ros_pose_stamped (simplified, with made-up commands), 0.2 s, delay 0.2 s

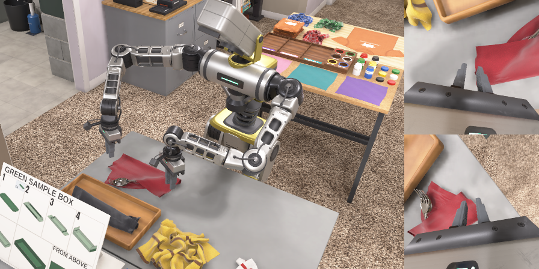R 448 -330 878, 9 0 -100, -40 -92 -4, 20. L 438 -26 877, 9 1 -100, -39 -92 -5, 24. Base. Camera 1328 688 1952, -67 -44 -59, -58 81 5
right_pose: {position: {x: 0.4482, y: -0.3300, z: 0.8779}, orientation: {x: -0.978, y: 0.202, z: -0.046, w: 0.011}}
right_gripper: {position: 0.0203}
left_pose: {position: {x: 0.4376, y: -0.0260, z: 0.8770}, orientation: {x: -0.978, y: 0.201, z: -0.043, w: 0.015}}
left_gripper: {position: 0.0239}
base: {forward: 0.0000, left: 0.0000, turn_left: 0.000}

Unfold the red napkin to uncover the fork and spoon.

right_pose: {position: {x: 0.4589, y: -0.3206, z: 0.8737}, orientation: {x: -0.998, y: 0.068, z: -0.007, w: -0.002}}
right_gripper: {position: 0.0253}
left_pose: {position: {x: 0.4545, y: -0.0354, z: 0.8726}, orientation: {x: -0.998, y: 0.066, z: -0.005, w: 0.002}}
left_gripper: {position: 0.0209}
base: {forward: -0.0001, left: 0.0000, turn_left: 0.000}
